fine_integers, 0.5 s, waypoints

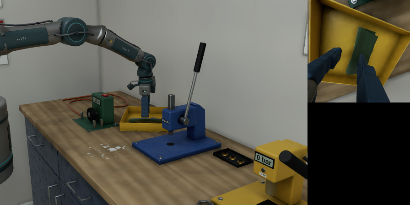R 805 71 938, 7 9 -99, 59 80 12, 47. Camera -44 -1303 1439, 52 81 -27, 84 -54 0
80506,7126,93817,9754,29387,1747,4671

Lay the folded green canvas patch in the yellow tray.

79272,7227,97837,9788,29481,1544,5071
